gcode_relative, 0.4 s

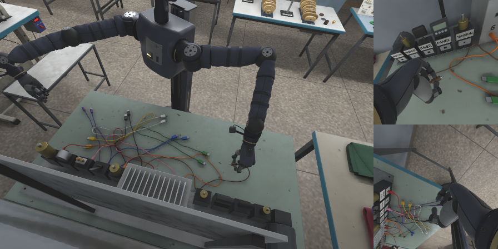R 656 -243 154, -24 91 -34, 9 -33 -94, 10, tips 18 29 107, 18 65 108, 6 43 74, -10 41 66, -22 40 59. L 261 671 62, 18 -19 -97, -72 -70 0, 1, tips 18 -35 106, 19 -56 108, 7 -45 63, -10 -43 56, -22 -42 50. Base. Camera 683 678 862, -46 -34 -82, -65 76 5

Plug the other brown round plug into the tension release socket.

T2 G91 G1 X21.7 Y-7.1 Z-3.8 A-0.4 B0.0 C13.3 S0.0
